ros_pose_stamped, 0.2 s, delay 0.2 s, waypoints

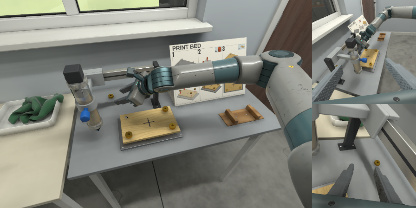R 666 11 124, 54 58 -61, 83 -50 25, 51. L 402 311 391, 37 -82 -44, -91 -41 0, 110. Base. Head -14 44. Camera 134 -18 572, 70 -17 -70, -24 -97 0
right_pose: {position: {x: 0.6665, y: 0.0111, z: 0.1239}, orientation: {x: -0.754, y: -0.488, z: -0.426, w: 0.107}}
right_gripper: {position: 0.0514}
left_pose: {position: {x: 0.4023, y: 0.3112, z: 0.3909}, orientation: {x: 0.713, y: -0.460, z: 0.444, w: 0.288}}
left_gripper: {position: 0.1100}
base: {forward: 0.0000, left: 0.0000, turn_left: 0.000}
head: {pan: -0.243, tilt: 0.767}

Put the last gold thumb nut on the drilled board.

right_pose: {position: {x: 0.7374, y: 0.0257, z: 0.0713}, orientation: {x: -0.761, y: -0.353, z: -0.518, w: 0.165}}
left_pose: {position: {x: 0.4025, y: 0.3114, z: 0.3907}, orientation: {x: 0.713, y: -0.460, z: 0.444, w: 0.288}}
base: {forward: 0.0005, left: -0.0003, turn_left: 0.000}
